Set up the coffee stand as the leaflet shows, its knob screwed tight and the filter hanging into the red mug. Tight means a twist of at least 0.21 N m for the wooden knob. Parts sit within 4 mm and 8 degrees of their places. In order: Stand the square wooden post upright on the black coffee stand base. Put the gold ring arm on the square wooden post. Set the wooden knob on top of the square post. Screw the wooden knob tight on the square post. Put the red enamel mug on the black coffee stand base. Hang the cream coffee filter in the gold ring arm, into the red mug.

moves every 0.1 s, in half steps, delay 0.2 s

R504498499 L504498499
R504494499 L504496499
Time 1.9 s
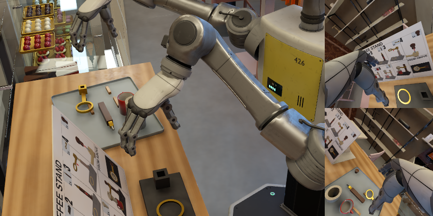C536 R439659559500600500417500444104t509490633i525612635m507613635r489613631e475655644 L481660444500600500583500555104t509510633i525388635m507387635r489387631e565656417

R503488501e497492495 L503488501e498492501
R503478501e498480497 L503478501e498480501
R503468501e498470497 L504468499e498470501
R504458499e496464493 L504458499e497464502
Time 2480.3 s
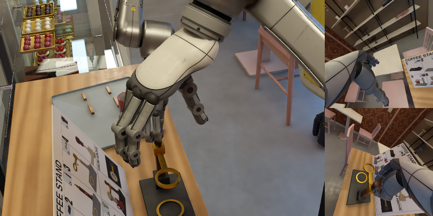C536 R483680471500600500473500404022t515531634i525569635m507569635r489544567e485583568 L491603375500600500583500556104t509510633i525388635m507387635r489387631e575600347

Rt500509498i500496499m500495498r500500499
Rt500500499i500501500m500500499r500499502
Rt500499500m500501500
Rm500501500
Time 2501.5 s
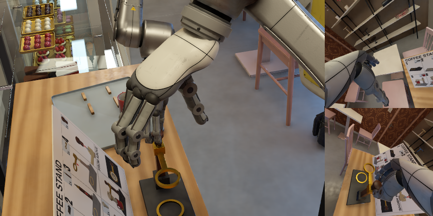C536 R483680471500600500473500404028t515529634i526573635m506572635r489544571e485583568 L491603374500600500583500556104t509510633i525388635m507387635r489387631e575600347

Rt500501500i500498500m500499500
Rt501510498i499495499m500496498r500500498
Rt501518494i499492497m500492496r500500497
Rt501517495r500500497
Rt501514496i499493498m500492498r500500497
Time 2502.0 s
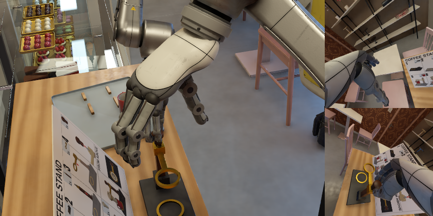C536 R483680471500600500473500404023t515531634i525569635m507570635r489544569e485583568 L491603374500600500583500556104t509510633i525388635m507387635r489387631e575600347

Rt501515496i499492498r500500497
Rt501515496r500500497
Rt501515496r500501497
Rt500508498i499496499m500496498r500500499
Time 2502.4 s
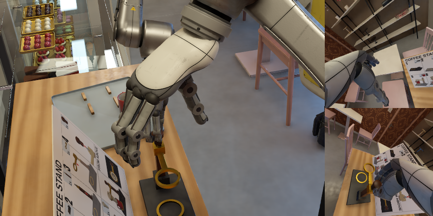C536 R483680471500600500473500404022t515531634i526569635m507569635r489544566e485583568 L491603375500600500583500556104t509510633i525388635m507387635r489387631e575600347

Rt500501500i500501500m500501500r500500502
Rt500499500
Ri500501500m500501500
Rt500499500i500501500m500501500
Ri500501500m500501500
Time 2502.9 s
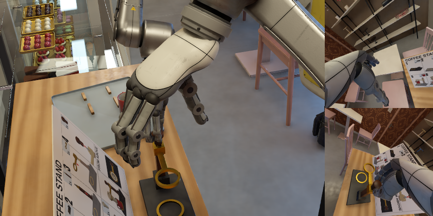C536 R483680471500600500473500404026t515529634i526571635m507571635r489544567e485583568 L491603374500600500583500556104t509510633i525388635m507387635r489387631e575600347

Rt499496500i500504500m500505500
Rt499496499m500504500
Ri500503500m500504500
Rt500499500i500502500r500499502
Ri500502500r500499504
hold
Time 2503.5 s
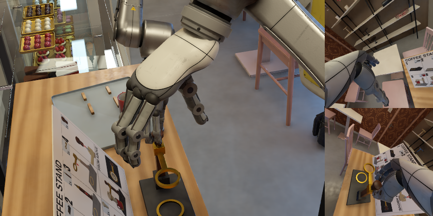C536 R483680471500600500473500404034t514525633i526574635m507575635r489544567e485583568 L491603374500600500583500556104t509510633i525388635m507387635r489387631e575600347

hold
Rr500500501
Rt500503500i500497500m500496500r500500501
Rt501504500i500496500m500495500
Rt501504500i500496500m500495500
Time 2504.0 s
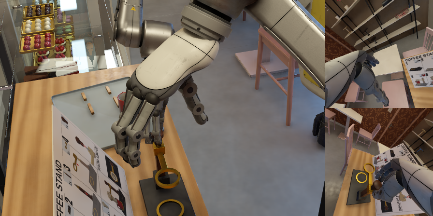C536 R483680471500600500473500404035t514525634i526576635m507576635r489543571e485583568 L491603374500600500583500556104t509510633i525388635m507387635r489387631e575600347

Rt501504500i500496500m500496500
Ri500496500m500497500
Ri500499500
Rt501509498i499497499m500495498r500501498
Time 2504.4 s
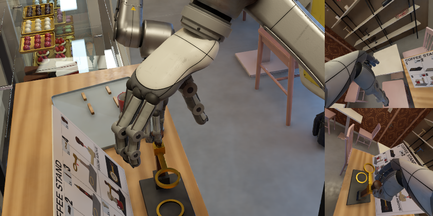C536 R483680471500600500473500404026t515529634i526571635m507571636r489543571e485583568 L491603375500600500583500556104t509510633i525388635m507387635r489387631e575600347

Rt501516495i499495498m500493496r500500497
Rt501516495i499494498m500492496r500500497
Rt501517495i499493498m499491497r500500497
Rt501516496r500500497
Rt501516496r500500497
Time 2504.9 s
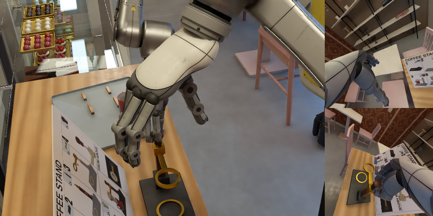C536 R483680471500600500473500404022t515531633i526569635m507570635r489544568e485583568 L491603375500600500583500556104t509510633i525388635m507387635r489387631e575600347

Rt501515496r500501497
Rt500508498i500497499m500496498r500500499
Rt500500499i500501500m501500500r500500502
Rt500499500m500501500
Ri500501500m500501500
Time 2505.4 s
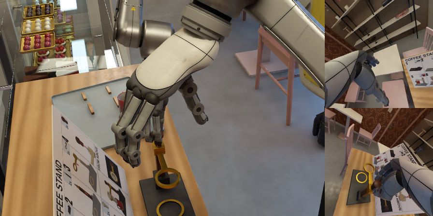C536 R483680471500600500473500404023t515531634i526569635m506569635r489544564e485583568 L491603375500600500583500556104t509510633i525388635m507387635r489387631e575600347

Rt500499500i500501500m500501500
Ri500502500m500502500
Rt500497500i500504500m500504500
Ri500503500
Rm500503500r500500501
Ri500501500m500502500r500500502
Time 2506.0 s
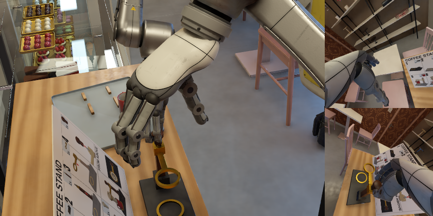C536 R483680471500600500473500404030t515527634i526573635m506573635r489544567e485583568 L491603374500600500583500556104t509510633i525388635m507387635r489387631e575600347

Rt500499500i500502500m500502500r500500503
Ri500502501r500500503
hold
hold
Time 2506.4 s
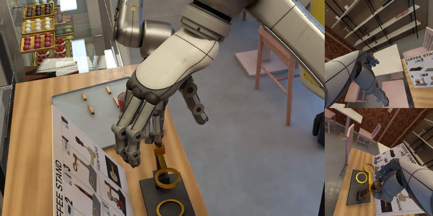C536 R483680471500600500473500404035t515526634i526576635m506576635r489544570e485583568 L491603374500600500583500556104t509510633i525388635m507387635r489387631e575600347

Rt500503501i500497500m501496500r500500501
Rt501504501i500494500m501495500
Ri500494500m500495500
Ri500497500m500498500
Rt501507498i499497499m500497499r500500499
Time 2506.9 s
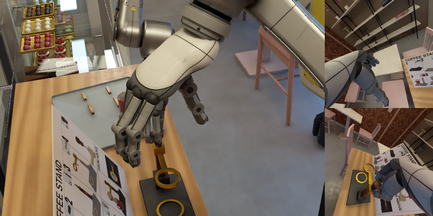C536 R483680471500600500473500404027t515529635i526571636m507572635r489544571e485583568 L491603375500600500583500556104t509510633i525388635m507387635r489387631e575600347

Rt501516496i499494498m500493498r500500497
Rt502523493i498490497m499490496
Rt502521493r500500497
Rt502521493i499490497m499490496r500500497
Rt501519494m500491497r500500497
Rt501518495r500500497
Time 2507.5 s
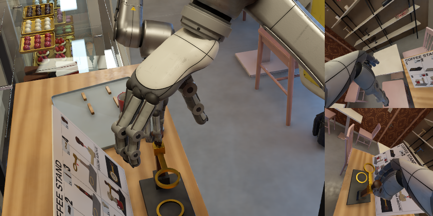C536 R483680471500600500473500404022t516532634i525570635m506570635r489544568e485583568 L491603375500600500583500556104t509510633i525388635m507387635r489387631e575600347

Rt501517495i499491498m500492497r500501497
Rt501517495i499492498r500501497
Rt500509498i499496499m500496499r500500499
Rt500501500i500500499m501500500r500499502
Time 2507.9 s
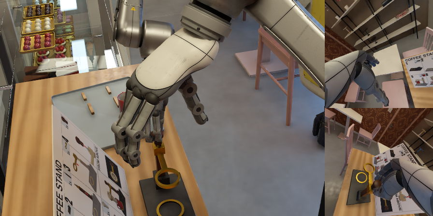C536 R483680471500600500473500404022t515532634i526569635m507570635r489544564e485583568 L491603375500600500583500556104t509510633i525388635m507387635r489387631e575600347

Rt500499500i500501500m500501500
Ri500501500
Rt500500499i500501500m500501499
Rt500500499i500501500m500501500
Rt499496500i500505500m500505500
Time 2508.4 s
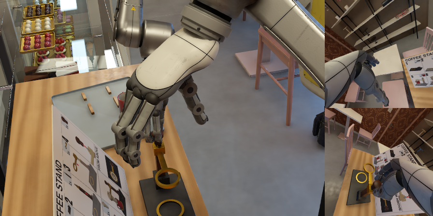C536 R483680471500600500473500404026t515529634i526571635m507571635r489544565e485583568 L491603374500600500583500556104t509510633i525388635m507387635r489387631e575600347

Rt499495500m500505500r500500503
Ri500504500m500504500r500500504
Rt500498500r500500505
hold
hold
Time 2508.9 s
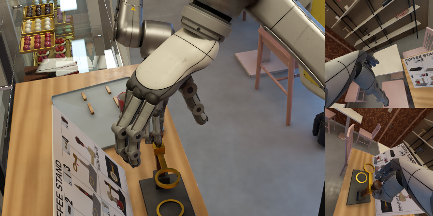C536 R483680471500600500473500404036t514524634i526576635m507576635r489544569e485583568 L491603374500600500583500556104t509510633i525388635m507387635r489387631e575600347

Rr500500501
hold
Rt501504500i499497500m500497500
Rt501505500i499496500m500496500
Ri500496500m500496500
Rt501504500i500496500m500496500
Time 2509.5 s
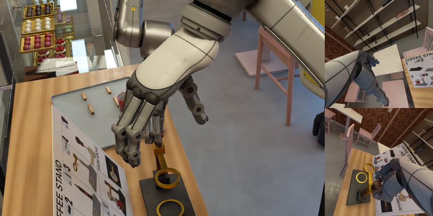C536 R483680471500600500473500404031t515527634i525574635m507574635r489544571e485583568 L491603374500600500583500556104t509510633i525388635m507387635r489387631e575600347

Ri500496500m500496500
Rt500499500i500501500m500501500
Rt500508498i500498499m500497499r500500499
Rt501517495i499493498m500493497r500500497
Rt502523493i499489497m500490496
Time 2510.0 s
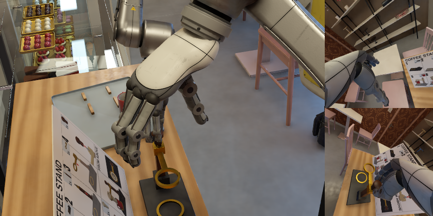C536 R483680471500600500473500404026t515529634i526571635m507571635r489544571e485583568 L491603375500600500583500556104t509510633i525388635m507387635r489387631e575600347

Rt502521493r500500497
Rt502522493i498489497m499490496r500500497
Rt502522493r500500497
Rt502521493r500500497
Rt502521493r500501497
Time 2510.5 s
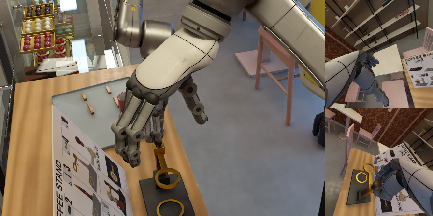C536 R483680471500600500473500404022t516532633i526569635m507570634r489544567e485583568 L491603375500600500583500556104t509510633i525388635m507387635r489387631e575600347

Rt501521493i499490497m500491497r500501497
Rt501511498i499495499m500495499r500500499
Rt500499500i499500500m500499500r500499502
Ri500501500m500501500
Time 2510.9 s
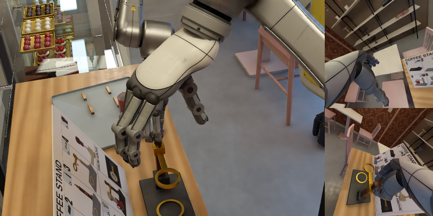C536 R483680471500600500473500404022t515532634i526569635m506570635r489544563e485583568 L491603375500600500583500556104t509510633i525388635m507387635r489387631e575600347

hold
Rt500500499i500501500m500501500
Ri500501500m500502500
Rt499497500i500504500m500505500
Rt499496500
Rt500497500m500502500
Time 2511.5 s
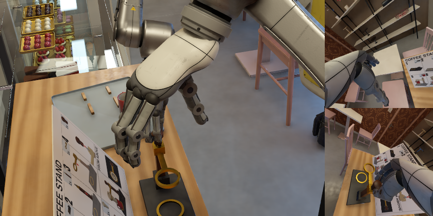C536 R483680471500600500473500404027t515529633i525571635m506572635r489543565e485583568 L491603374500600500583500556104t509510633i525388635m507387635r489387631e575600347

Rt500498500i500502500m500501500r500500503
Ri500502500r500500504
Rr500500505
Rm501501500
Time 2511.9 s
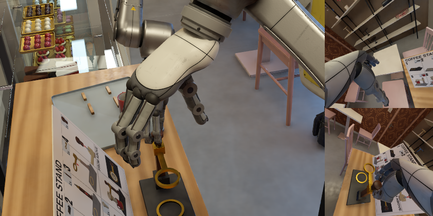C536 R483680471500600500473500404034t515525633i526575635m506575635r489543567e485583568 L491603374500600500583500556104t509510633i525388635m507387635r489387631e575600347

Rr500500502
Rt500502501i500497501m501497501r500500501
Rt500503501i500496501m500496501
Rt501503500i500495500m500495500
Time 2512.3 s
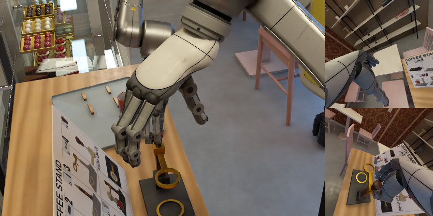C536 R483680471500600500473500404035t514525634i526576635m507576635r489543571e485583568 L491603374500600500583500556104t509510633i525388635m507387635r489387631e575600347

Rt501505500i500495499m500495499
Rt501505500m500496500
hold
Rt500504499i500498500m500498499
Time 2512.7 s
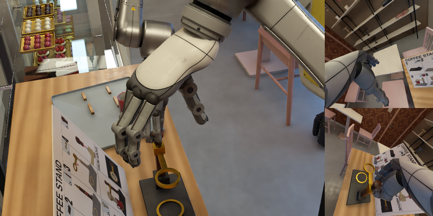C536 R483680471500600500473500404026t515529634i526570635m507571635r489543571e485583568 L491603374500600500583500556104t509510633i525388635m507387635r489387631e575600347

Rt501513496i499494498m499494497r500500497
Rt502520493i498490497m499490495
Rt501517494i499491497m499491496r500500497
Rt501515496i499492498m500492497r500500497
Rt500507498i500496499m500496499r500500499
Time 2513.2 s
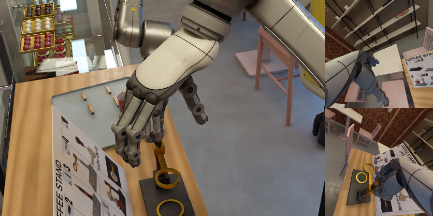C536 R483680471500600500473500404022t515531634i526569635m506569635r489543567e485583568 L491603375500600500583500556104t509510633i525388635m507387635r489387631e575600347

Rt500500501i499500500m500500501r500500501
Ri500501500m500501500r500500502
Rt500499500i500501500m500501500
Ri500501500m500501499
Rt500499499i500502500m500502500
Rt499496500i500504500m500505500
Rt499497500m500504500
Ri500503500m500503500r500500501
Ri500502500r500500502
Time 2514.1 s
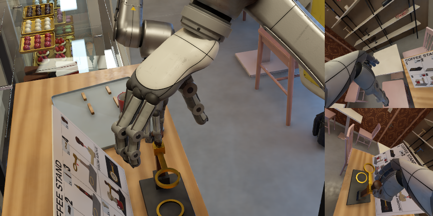C536 R483680471500600500473500404031t515527634i526573635m506574635r489543569e485583568 L491603374500600500583500556104t509510633i525388635m507387635r489387631e575600347

Rt500499500i500502500m500501500
hold
Rr500500501
hold
Rt500503500i500497500m500497500
Rt501505500i500496500m500496500
Ri500496500m500496500
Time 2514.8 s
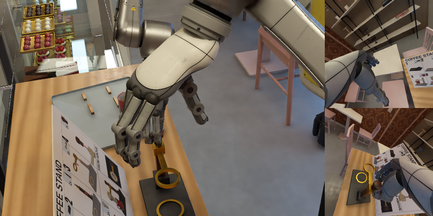C536 R483680471500600500473500404034t514525634i526576635m506576635r489543571e485583568 L491603374500600500583500556104t509510633i525388635m507387635r489387631e575600347

Rt501504500i500496500m500496500
Rt500499500i500499500m500499500
Rt500505499i499499500m500499500r500500499
Rt501514497i499495499m500495498r500500497
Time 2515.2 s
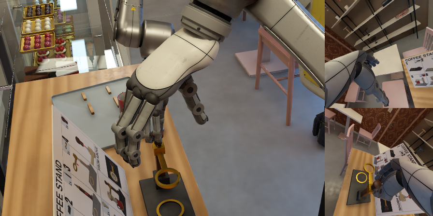C536 R483680471500600500473500404026t515529634i526571635m506572635r489543571e485583568 L491603375500600500583500556104t509510633i525388635m507387635r489387631e575600347

Rt502522493i499491497m500491496
Rt502522493i499490497m500491496r500500497
Rt502522493i499489497m500489496r500500497
Rt502522493r500500497
Rt502522493i498489497r500501497
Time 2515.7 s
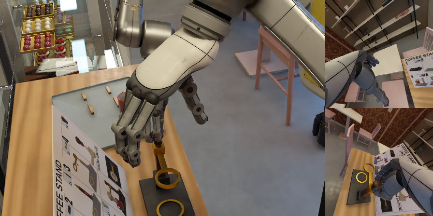C536 R483680471500600500473500404022t516532634i526570635m507570634r489543568e485583568 L491603375500600500583500556104t509510633i525388635m507387635r489387631e575600347

Rt502521493i498490497r500501497
Rt501511497i499495498m500495498r500500499
Rt500501500i501500500m499500500r500499502
Rt500499500i500501500m500501500
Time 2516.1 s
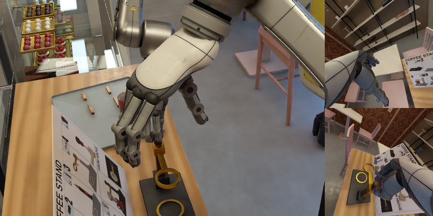C536 R483680471500600500473500404022t516532634i526569635m507570634r489544564e485583568 L491603375500600500583500556104t509510633i525388635m507387635r489387631e575600347

Ri500501500m500501500
Ri500501500m501501500
Rt500500499i500501500m500501500
Rt500497500i500504500m500505500
Rt499496500
Rm500502500
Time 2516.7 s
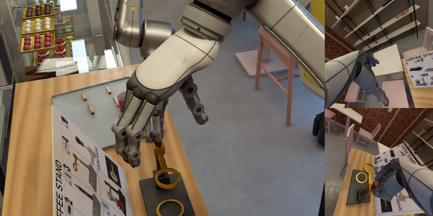C536 R483680471500600500473500404027t515529634i526571635m507572635r489543566e485583568 L491603374500600500583500556104t509510633i525388635m507387635r489387631e575600347

Ri500502500m500501500r500500502
Rr500500504
Rr500500504
Ri500501500r500500503
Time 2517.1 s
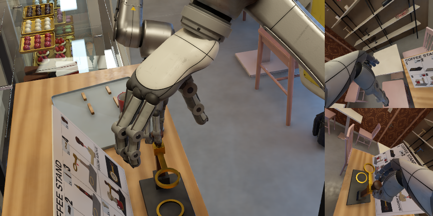C536 R483680471500600500473500404034t514526634i526575635m507576635r489543567e485583568 L491603374500600500583500556104t509510633i525388635m507387635r489387631e575600347

hold
Rt500503500i500498500m500497500r500500501
Rt501504500i500496500m500496500
hold
Rt501504500i500496500m500496500
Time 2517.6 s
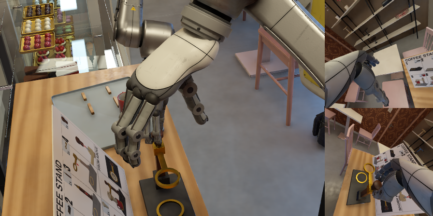C536 R483680471500600500473500404032t515527634i526575635m507575635r489543571e485583568 L491603374500600500583500556104t509510633i525388635m507387635r489387631e575600347

Ri500496500m500496500
Rt500499500i500501500m500501500
Rt500507498i499499499m500498499r500500499
Rt501515496i499495499m500494498r500500497
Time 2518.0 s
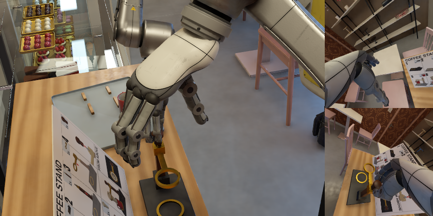C536 R483680471500600500473500404026t515529634i526571635m507572635r489543571e485583568 L491603375500600500583500556104t509510633i525388635m507387635r489387631e575600347

Rt502521494i498491498m500491497
Rt501519494i499492498r500500497
Rt501516495r500500497
Rt501515496i499493498r500500497
Rt501515496r500501497
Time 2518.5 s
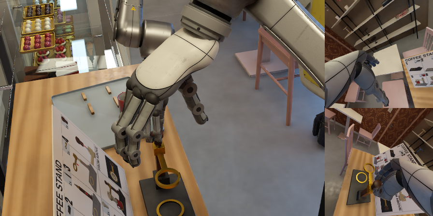C536 R483680471500600500473500404022t516532633i525570635m507570635r489543568e485583568 L491603375500600500583500556104t509510633i525388635m507387635r489387631e575600347

Rt501515496r500501497
Rt501515496r500501497
Rt500508498i500497499m500496499r500500499
Rt500501500i501500500m500500501r500499502
